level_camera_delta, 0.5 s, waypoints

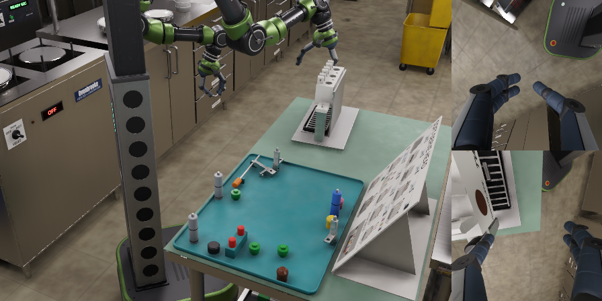R 337 700 1778, -19 98 7, -90 -20 38, 115, tips 0 -64 147, 12 68 146, -12 68 146. L -48 862 1908, 18 98 7, -93 19 -33, 20, tips 0 19 145, 12 -18 147, -12 -18 147. Base. Camera 1772, 0 51 86, 100 0 0

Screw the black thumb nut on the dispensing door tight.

R504500517500499500508t500492498i500500500m500500500 L500500501500500500501t500500500i500500500m500500500 B500500500
